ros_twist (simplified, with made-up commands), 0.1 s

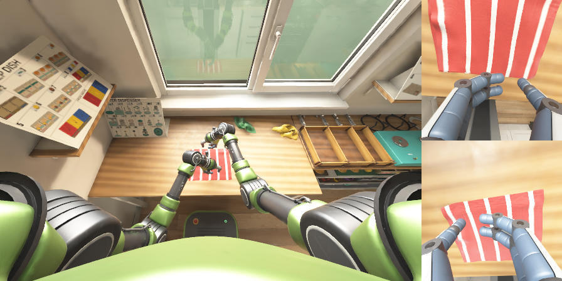R 573 -3 872, 8 5 -100, -6 -100 -6, 26, tips 0 -55 146, 12 -11 135, -12 -14 134. L 398 5 874, 4 -6 -100, 4 -100 6, 26, tips 0 55 145, 12 11 136, -12 12 135. Base. Head 0 58. Camera 102 0 1708, 53 0 -85, 0 -100 0

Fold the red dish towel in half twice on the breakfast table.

right_twist: {linear: {x: 0.007, y: 0.006, z: -0.001}, angular: {x: -0.07, y: 0.15, z: 0.11}}
right_gripper: {position: 0.026}
right_thumb: {thumb_x: 0.000, thumb_y: 0.000, thumb_z: 0.000}
right_index: {index_x: 0.000, index_y: 0.000, index_z: 0.000}
right_middle: {middle_x: 0.000, middle_y: 0.000, middle_z: 0.000}
left_twist: {linear: {x: -0.001, y: -0.007, z: -0.003}, angular: {x: 0.06, y: -0.03, z: -0.06}}
left_gripper: {position: 0.027}
left_thumb: {thumb_x: 0.000, thumb_y: 0.000, thumb_z: 0.000}
left_index: {index_x: 0.000, index_y: 0.000, index_z: 0.000}
left_middle: {middle_x: 0.000, middle_y: 0.000, middle_z: 0.000}
cmd_vel: {linear: {x: 0.000, y: 0.000}, angular: {z: 0.00}}
head: {pan: 0.00, tilt: 0.00}
